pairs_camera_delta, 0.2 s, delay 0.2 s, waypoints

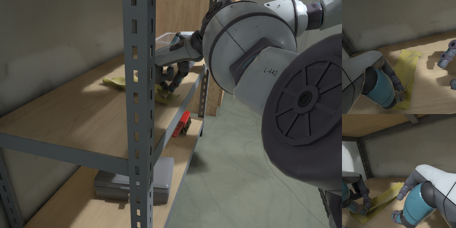R 21 -163 862, -38 88 -30, -92 -40 1, 15, tips 21 33 153, 23 83 155, 9 54 93. L -10 -81 761, -10 70 71, 99 13 1, 0, tips 21 -47 152, 26 -65 154, 9 -56 78. Camera 757, 4 -89 -45

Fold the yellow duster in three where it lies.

R: position x=+0 y=+0 z=+0 rotation rx=+0.1 ry=+0.0 rz=+0.2 grip=-1 thumb thumb_x=+0 thumb_y=+0 thumb_z=+0 index index_x=-1 index_y=+0 index_z=+0 middle middle_x=+0 middle_y=+0 middle_z=+0 | L: position x=+11 y=-6 z=+0 rotation rx=-2.2 ry=-2.8 rz=+4.2 grip=+1 thumb thumb_x=+2 thumb_y=-13 thumb_z=-4 index index_x=+1 index_y=+11 index_z=-4 middle middle_x=+0 middle_y=+0 middle_z=+1
